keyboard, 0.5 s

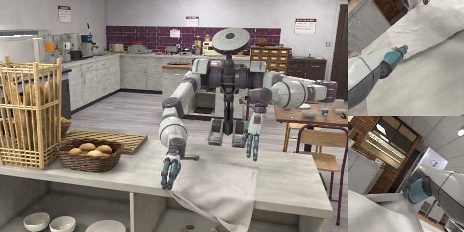R -13 640 1252, -17 70 -70, -16 -72 -68, 0, tips 21 55 150, 30 68 153, 6 69 153. L 409 595 1627, 9 94 33, 23 -34 91, 35, tips 73 -128 92, 38 -177 120, 6 -190 126. Camera 1599, 0 27 96, 100 -1 0

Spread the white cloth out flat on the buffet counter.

L> d6 f38 w17
